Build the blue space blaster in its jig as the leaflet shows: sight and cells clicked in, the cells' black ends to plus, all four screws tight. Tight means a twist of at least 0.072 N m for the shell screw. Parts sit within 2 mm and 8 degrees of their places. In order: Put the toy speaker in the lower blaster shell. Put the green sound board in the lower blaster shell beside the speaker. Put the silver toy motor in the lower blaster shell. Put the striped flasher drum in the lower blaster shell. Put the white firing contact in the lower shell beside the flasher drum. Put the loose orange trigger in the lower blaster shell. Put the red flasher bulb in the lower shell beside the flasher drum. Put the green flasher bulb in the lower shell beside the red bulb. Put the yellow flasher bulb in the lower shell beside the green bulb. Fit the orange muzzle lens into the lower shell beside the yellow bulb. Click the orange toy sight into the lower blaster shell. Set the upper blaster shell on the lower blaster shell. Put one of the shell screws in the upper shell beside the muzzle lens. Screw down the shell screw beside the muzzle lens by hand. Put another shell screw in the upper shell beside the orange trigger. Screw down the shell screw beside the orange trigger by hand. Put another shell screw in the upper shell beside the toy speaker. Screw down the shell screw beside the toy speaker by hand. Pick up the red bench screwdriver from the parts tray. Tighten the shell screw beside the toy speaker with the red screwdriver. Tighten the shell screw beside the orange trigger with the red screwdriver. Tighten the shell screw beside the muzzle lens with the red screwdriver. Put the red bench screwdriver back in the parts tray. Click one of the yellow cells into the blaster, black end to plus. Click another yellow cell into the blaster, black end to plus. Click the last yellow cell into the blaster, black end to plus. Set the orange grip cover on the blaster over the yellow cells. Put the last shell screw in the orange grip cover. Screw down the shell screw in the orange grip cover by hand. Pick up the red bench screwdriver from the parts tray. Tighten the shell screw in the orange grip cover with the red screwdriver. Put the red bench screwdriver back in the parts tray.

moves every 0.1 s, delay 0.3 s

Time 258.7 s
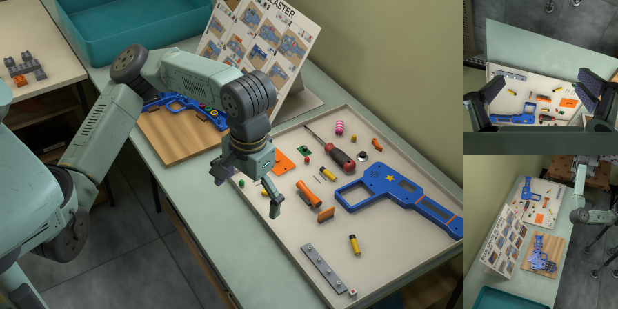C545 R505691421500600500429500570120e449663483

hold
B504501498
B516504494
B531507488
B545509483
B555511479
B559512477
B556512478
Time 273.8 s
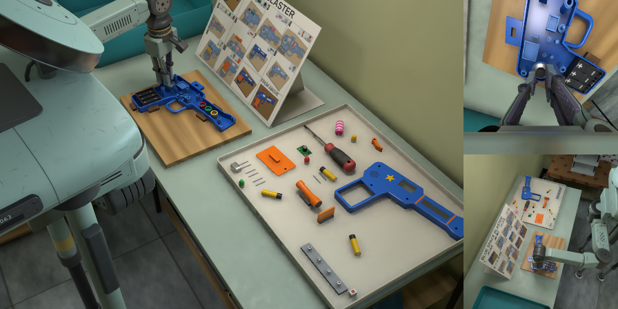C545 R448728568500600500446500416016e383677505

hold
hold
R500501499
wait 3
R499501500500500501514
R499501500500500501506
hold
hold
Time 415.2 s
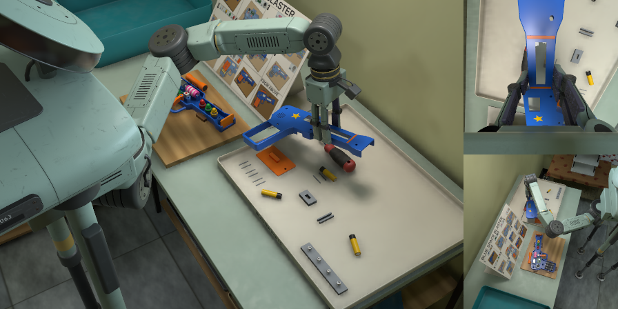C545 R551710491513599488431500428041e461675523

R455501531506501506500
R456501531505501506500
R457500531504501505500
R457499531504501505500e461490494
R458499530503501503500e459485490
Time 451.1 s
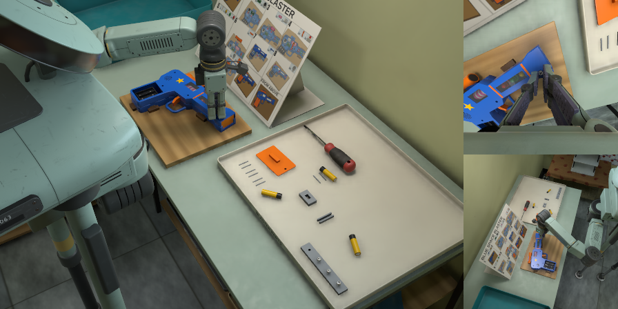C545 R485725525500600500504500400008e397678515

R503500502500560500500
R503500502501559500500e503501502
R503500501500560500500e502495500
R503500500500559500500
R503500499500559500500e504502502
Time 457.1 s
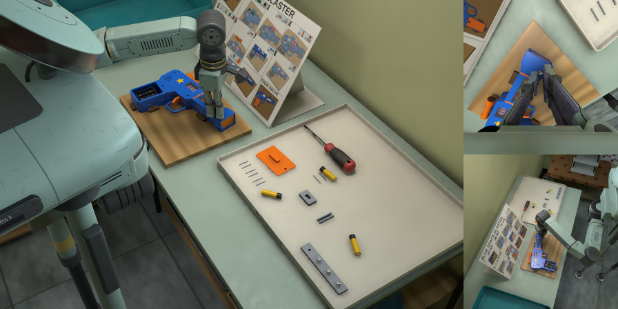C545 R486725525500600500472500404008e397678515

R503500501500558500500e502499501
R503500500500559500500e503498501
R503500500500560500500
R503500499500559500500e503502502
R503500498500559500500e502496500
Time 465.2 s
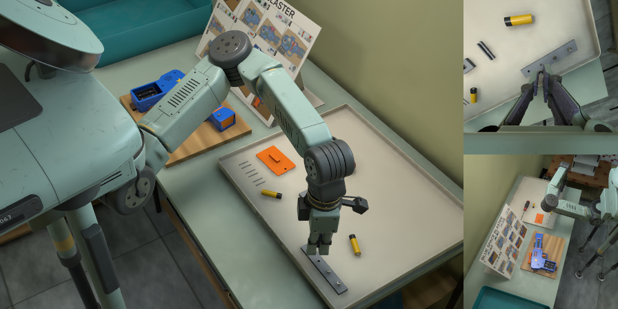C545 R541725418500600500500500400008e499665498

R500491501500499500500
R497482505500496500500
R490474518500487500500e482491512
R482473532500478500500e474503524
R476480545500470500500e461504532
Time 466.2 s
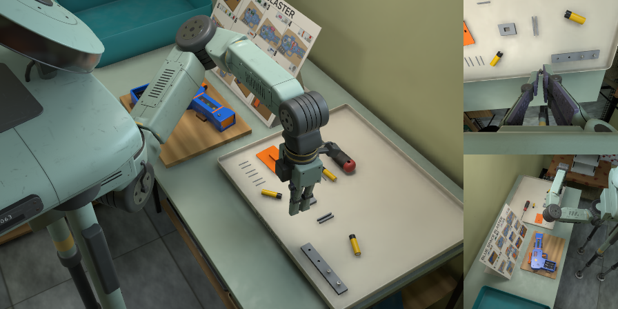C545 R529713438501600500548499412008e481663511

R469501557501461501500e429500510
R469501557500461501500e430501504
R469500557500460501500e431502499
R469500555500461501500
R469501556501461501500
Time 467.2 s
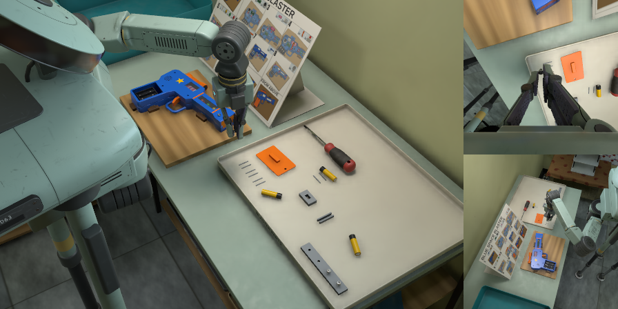C545 R496713496500600500594500534008e411663516

R470500556501462501500
R470500556501462500500e481497486
R471501554501463500500e486499490
R474503548501467500500
R479508540501472501500
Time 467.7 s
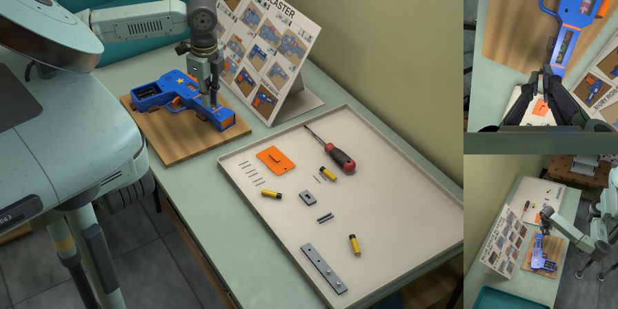C545 R479712525500600500549500587008e392662507

R485512529501480500500
R492515517501488500500
R497514507
R500510502
hold
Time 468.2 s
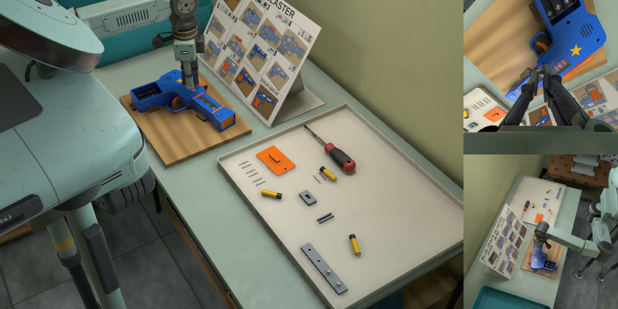C545 R467716546501600500502500600008e388662503

hold
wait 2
R500500500500499500500
hold
hold
R500503499
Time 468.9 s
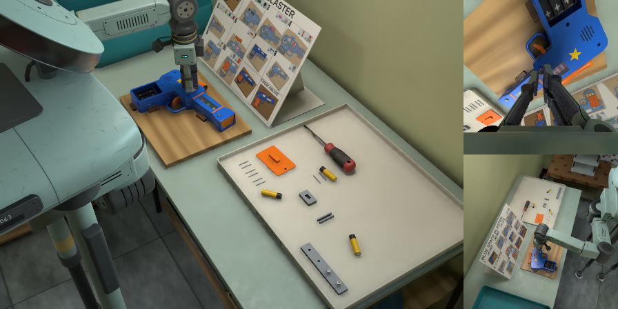C545 R467719547501600500500500600008e387664504

R500505499
R499505500
R500504500
R501503500
R501503500
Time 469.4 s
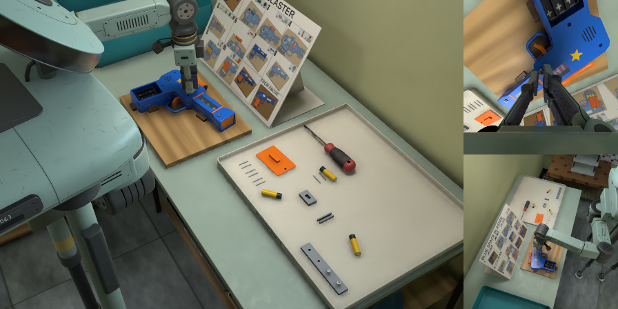C545 R467720546500600500499500600008e387664504

hold
hold
R499500500
hold
R499500500
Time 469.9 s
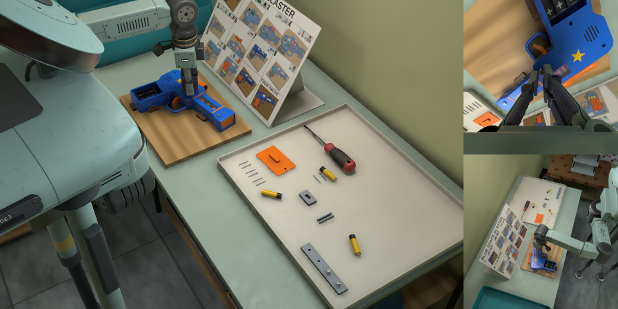C545 R467722547501600500499500600008e387665504

hold
R500500499
R501501499
R501502500
R500503501
hold
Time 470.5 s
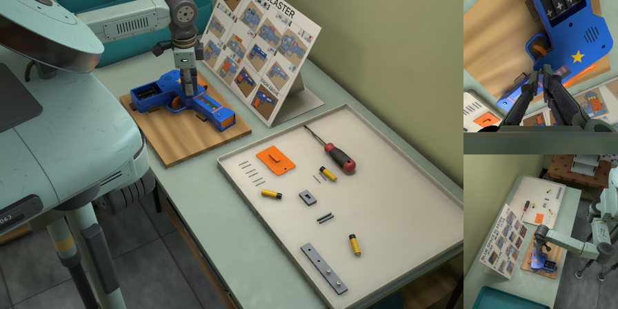C545 R467722546501600500499500600008e387665504

hold
hold
R500502500
R500503500500501501500
R500503500500502501500
R500502500500507500500
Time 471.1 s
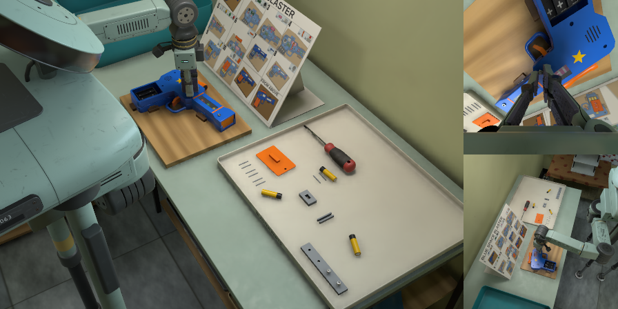C545 R467723547501600500499500600008e387665504

R500502499499527500500
R499501498500547500500e497516504
R498501497500556500500
R498501498500558500500
R497501498500559500500
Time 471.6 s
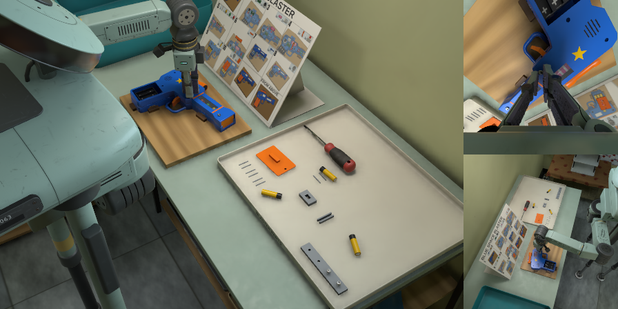C545 R467724546500600500517500599008e387667505

R497501499500559500500e498519504
R497501500500560500500
R497501501500559500500e498506500
R497501501500558500500e498499498
R497501502500559500500
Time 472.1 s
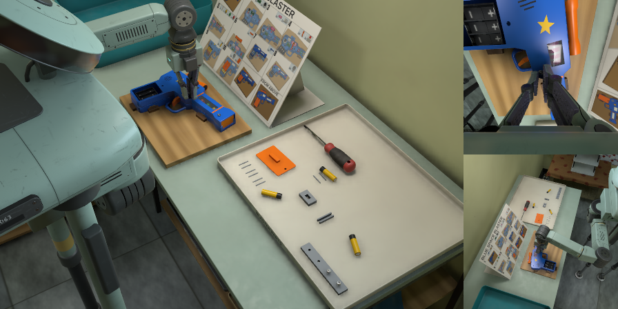C545 R466724545500600500594500535008e385676506

R498501503500560500500e499503500
R498501503500559500500e499495498
R499501504500558500500
R500501504500558500500e502503502
R501501504500560500500e501497500
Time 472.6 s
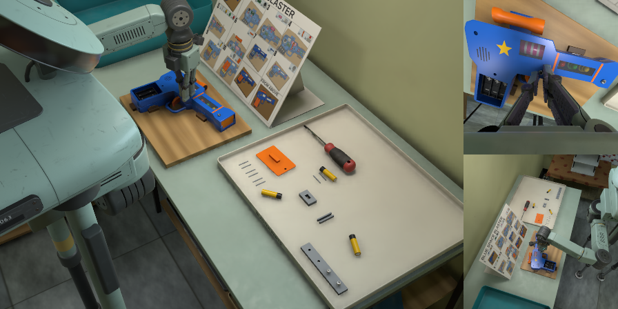C545 R464724545500600500575500434008e384678506

R501501504500560500500e502498501
R502501504500559500500e503503503
R503501503500560500500e502497501
R503501503500560500500
R504501502500558500500
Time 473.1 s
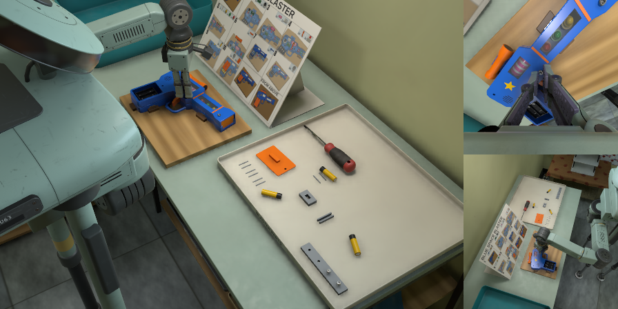C545 R463724547500600500479500402008e384677506

R504501501500559500500e503499502
R504501501500560500500e502494500
R504501500500558500500e504502503
R504501499499559500500e504510505
R504501498499559500500
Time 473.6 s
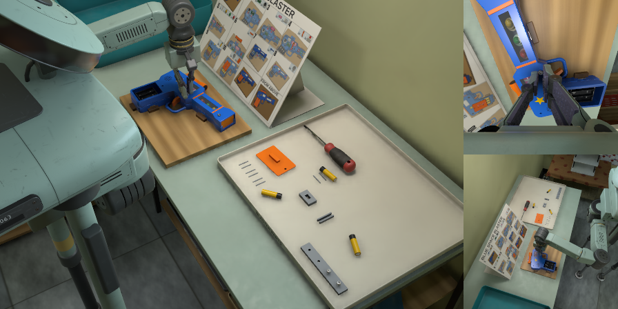C545 R464724548500600500404500472008e386678507

R503501498500556500500
R502501498500536499500
hold
R500501500500502500500
hold
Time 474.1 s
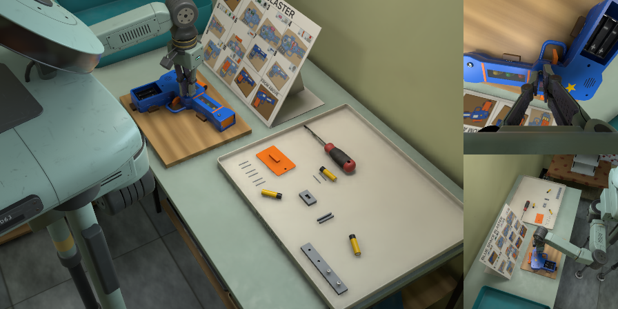C545 R466724548499600500428500569008e387681509

R500501500500499500514
R500500500500498500506
R500499500500494500500
R499500501500475500500
R498499502500454500500
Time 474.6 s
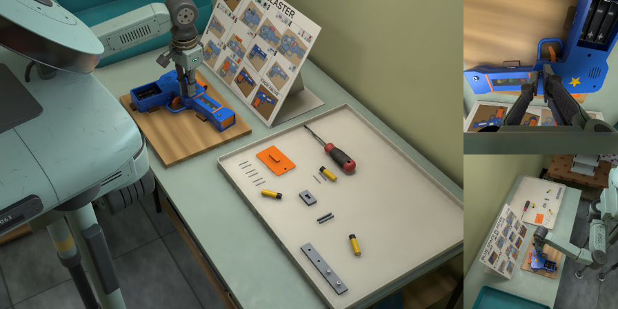C545 R466724548500600500437500578008e387682509

R497500502500444500500
R496500501500440500500
R496500500500440500500
R496499499500442500500
R497500499500442500500
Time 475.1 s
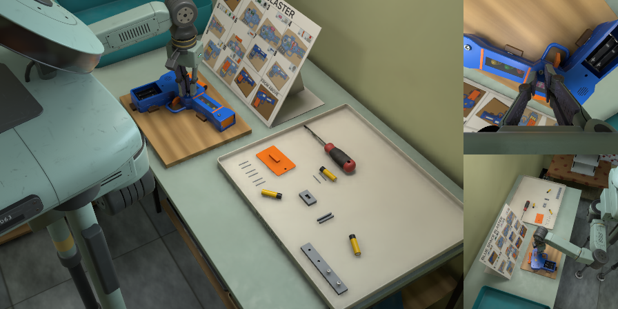C545 R466724548500600500405500533014e387679508

R497500498500441500500
R497500498501442500500
R498499497501441500500
R499500497500441500500e500479492
R500500497500441500500e499489495
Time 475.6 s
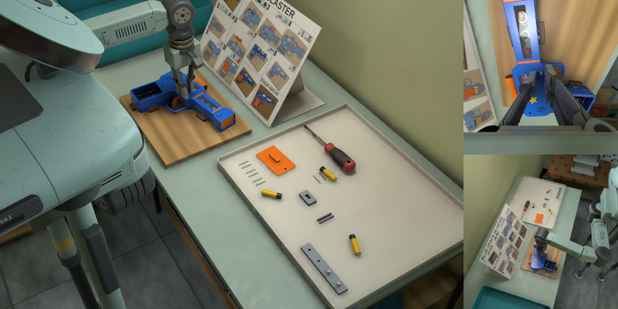C545 R464724548500600500426499433014e385672505

R500500497500440500500e499497498
R501500496500440500500e498499498
R501500497500441500500e499501500
R502500497500442500500
R503500498500441500500e500503501
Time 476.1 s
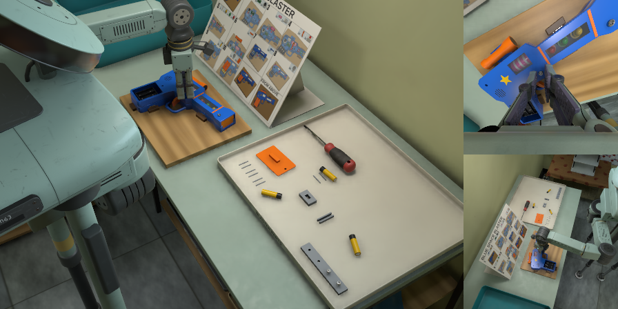C545 R464724546500600500513500401014e385665502

R503500498500440500500
R504500499500441500500e501504503
R503499500501441500500e503501503
R504501501500442500500e502502503
R503500502500441500500e502501502
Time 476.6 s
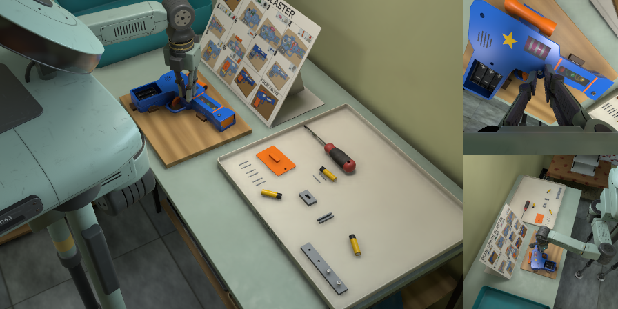C545 R465724545500600500597500474014e385665502

R503500502500442500500e503498501
R502500502500445500486e502504503
R501500502500462500500
R501500501500481500500
R500500501500498500500
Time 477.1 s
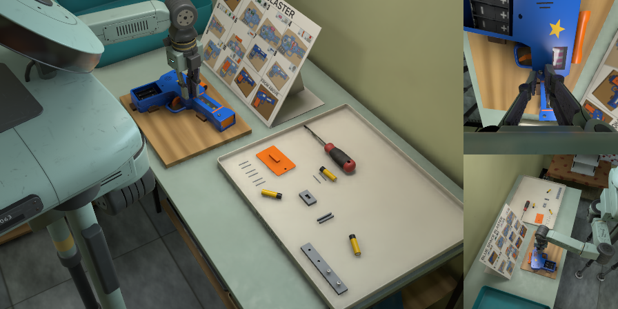C545 R466724545500600500576500565014e386665503

R500500500500509500500
R499500499500530500500
R498500498500549500500e496518504
R497500498500557500500
R497500499500559500500
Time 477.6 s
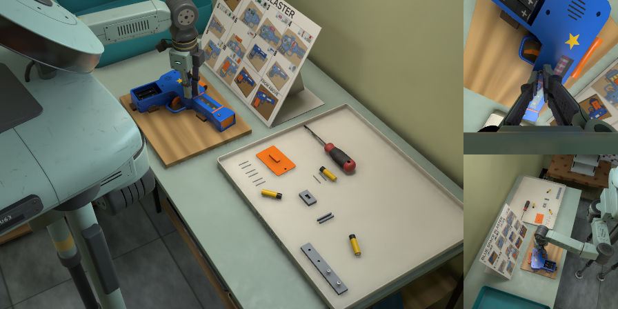C545 R467724546500600500544500590008e387666504

R497500500500560500500
R497500501500560499500
R497500501500560499500
R497500502500560500500e499503500
R498500503500559500500e499498499
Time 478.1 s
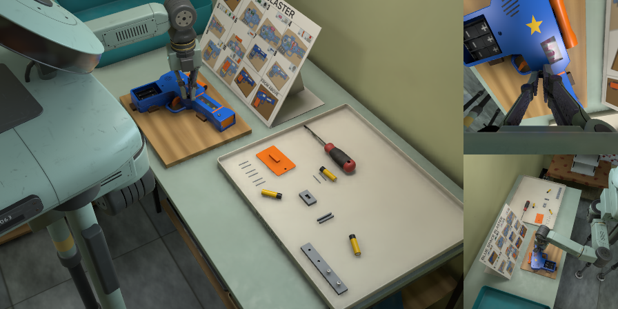C545 R465724545499600500599501514008e385674506

R498500503500559500500
R499500504500560500500e499498499
R500500504500561499500e500497499
R501500504500559499500
R501500504500558500500e502498501
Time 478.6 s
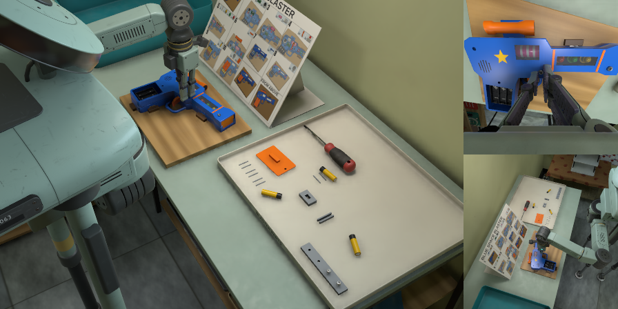C545 R463724545499600500559500419008e384678506

R502500504500559500500e502497501
R503500503500560500500e501503502
R503500503500560499500e502503502
R504500502500560499500e503496501
R504500501500560500500e503499502
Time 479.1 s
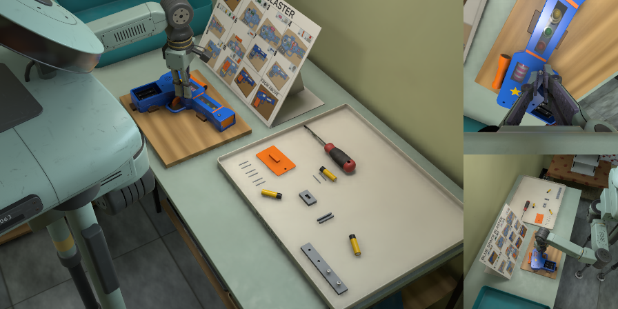C545 R463724547499600500457499410008e385677506

R504500500500559500500e503507504
R504500500500559500500e502498501
R504500499500560500500e503496501
R504500498500560500500e502503502
R503500498499554500500
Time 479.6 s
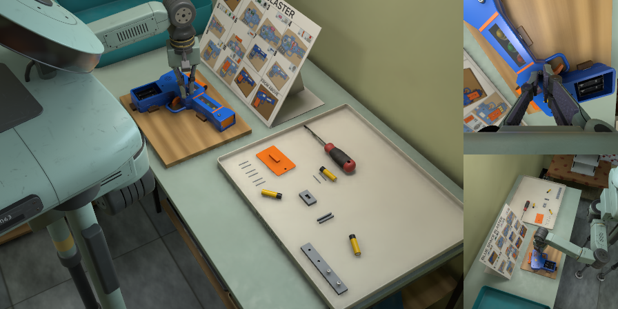C545 R465724548499600500400499496008e386678508

R502500498499535500500
R501500499500514499500
R500500500500503499500
hold
hold
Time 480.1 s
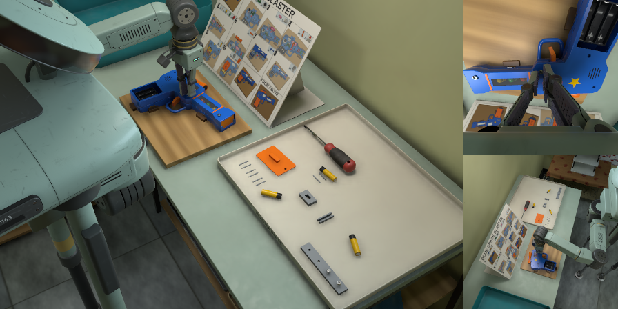C545 R466724548499600500438500579008e387680509

R500500500500498500515
R500500500500494500506
R499500501500475500500
R498500502500454500500
R497499502500442500500
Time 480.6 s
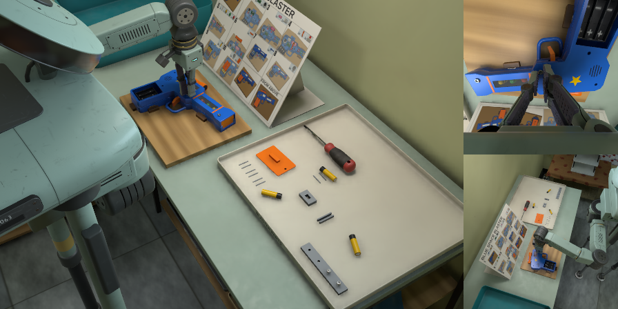C545 R466724548500600500440500580008e387680509

R496499501500440500500
R496500500500440500500
R496500500500440500500
R497500499500441500500
R497500498500441500500e498481492
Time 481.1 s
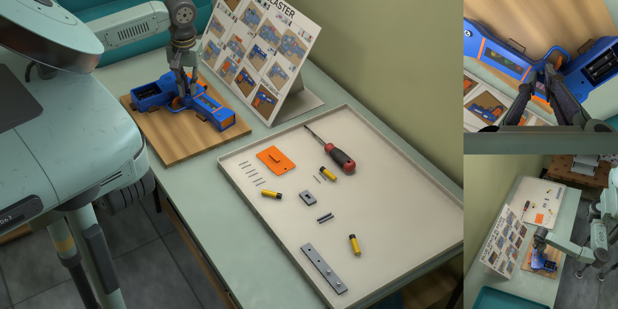C545 R465724548500600500401500516014e386675507

R498500497500440500500
R498500497500440500500e499485493
R499500497500440500500e498498497
R499500497500441500500
R500500497500440500500e498503500
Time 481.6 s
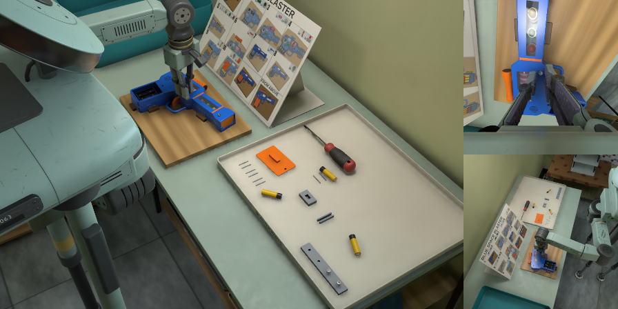C545 R464724548500600500432500427014e385666503

R500499497501441500500
R502500497500441500500e499503501
R502500497500441500500e500502501
R503501498500440500500e501503502
R503500498500440500500e502500501
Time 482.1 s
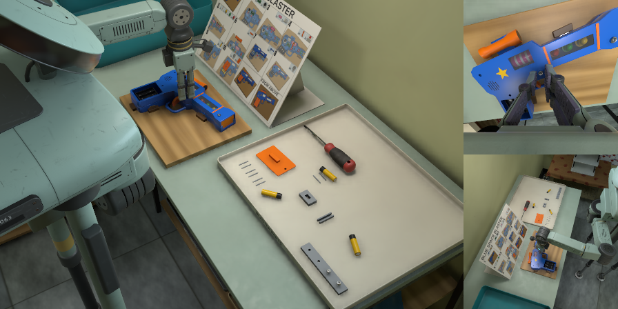C545 R464724546500600500533500406014e385665502

R504500499500440500500e503497501
R503500500500441500500e502503503
R503500501500440500500
R503500501500441500500e503499502
R503499502500441500500e503500502
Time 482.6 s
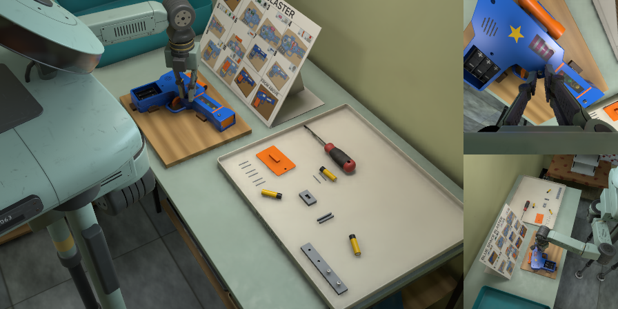C545 R465724545500600500600500495014e385665503

R503500502500445500486
R501500502500461500500e503496500
R501500501500482500500e500504502
R500501501500498500500
R500501500500509500500
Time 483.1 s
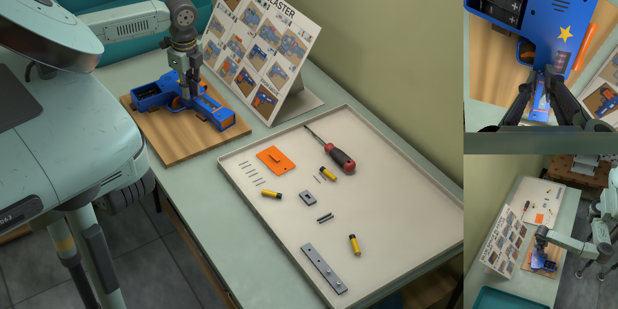C545 R467724546500600500553500585013e387664503

R499501499500530500500
R498501498500549500500
R497501498500557500500
R497501499500560500500
R497501500500560500500e496521504
